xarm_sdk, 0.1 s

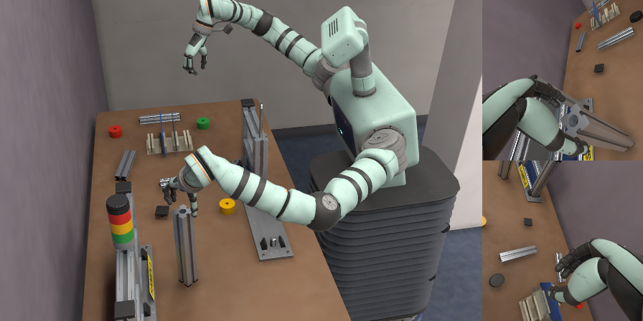R 545 -256 374, -17 -15 -97, 86 46 -22, 22, tips 10 22 104, 18 57 105, 3 56 105. L 653 281 267, 0 0 -100, -61 79 0, 65, tips 13 0 104, 18 -78 105, 3 -78 105. Base. Camera 696 1326 1142, -15 -80 -58, -98 18 0
right.set_servo_cartesian([545.3, -255.5, 374.0, -167.3, 3.0, 119.0])
right.set_gripper_position(231)
right.move_thumb(9.8, 22.1, 104.4)
right.move_index(17.8, 56.7, 105.0)
right.move_middle(3.3, 56.4, 105.1)
left.set_servo_cartesian([652.6, 281.4, 267.1, 180.0, 0.1, -142.5])
left.set_gripper_position(688)
left.move_thumb(12.6, -0.4, 104.4)
left.move_index(18.0, -78.2, 105.2)
left.move_middle(3.3, -78.3, 105.3)
base.move(0.0, 0.0, 0.0)

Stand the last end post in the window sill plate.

right.set_servo_cartesian([545.5, -255.3, 374.0, -167.2, 3.0, 119.0])
right.set_gripper_position(227)
right.move_thumb(9.7, 21.9, 104.4)
right.move_index(17.8, 56.9, 105.0)
right.move_middle(3.5, 56.5, 105.6)
left.set_servo_cartesian([653.9, 279.5, 247.0, 180.0, 0.0, -142.5])
left.set_gripper_position(693)
left.move_thumb(13.1, 0.0, 104.4)
left.move_index(18.0, -78.4, 105.1)
left.move_middle(3.3, -78.5, 105.3)
base.move(0.0, 0.1, 0.0)
